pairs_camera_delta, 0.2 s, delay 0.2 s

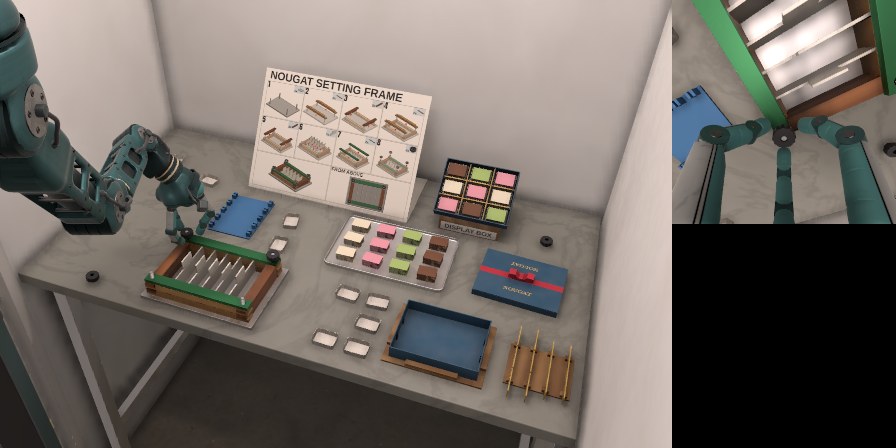R -330 15 1481, 0 78 63, -98 13 -16, 38, tips 0 -27 152, 24 14 152, -24 14 152. Base. Camera 1012, 0 -78 -63

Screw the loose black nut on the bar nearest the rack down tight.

position x=+0 y=-1 z=-1 rotation rx=+0.3 ry=-22.1 rz=-18.4 index index_x=+0 index_y=+0 index_z=+0 middle middle_x=+0 middle_y=+0 middle_z=+0 | base forward=+0 left=+0 turn_left=+0.0
